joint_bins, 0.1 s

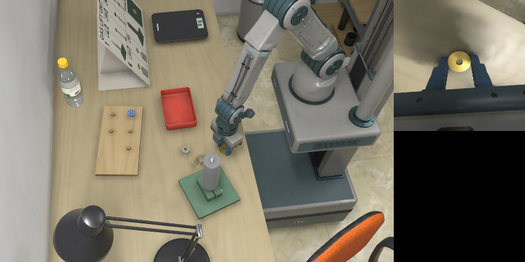R joints -23 30 5 128 -8 22 6, 401 181 12, 0 -1 -100, -49 87 0, 34. Torso joints 456. Camera 625 968 1341, -9 -54 -83, -99 13 2

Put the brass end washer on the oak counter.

128 128 128 128 128 128 128 111 128
